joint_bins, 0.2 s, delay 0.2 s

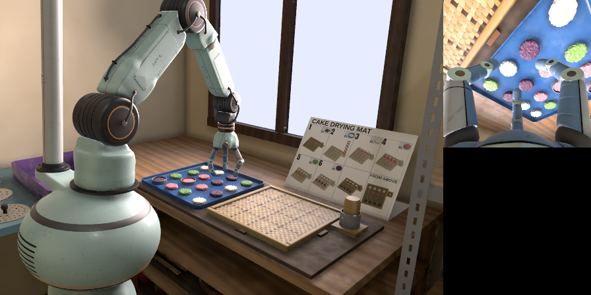R joints -9 36 106 -2 33 -95, 475 77 902, 0 0 -100, -26 96 0, 68, tips 0 -42 146, 36 21 146, -36 21 146. Torso joints 315. Base. Camera -440 -858 1349, 67 70 -26, 73 -69 2

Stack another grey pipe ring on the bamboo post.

109 134 124 125 127 150 123 128 128 128 128 128 128 128 128 128 128 128 128 128
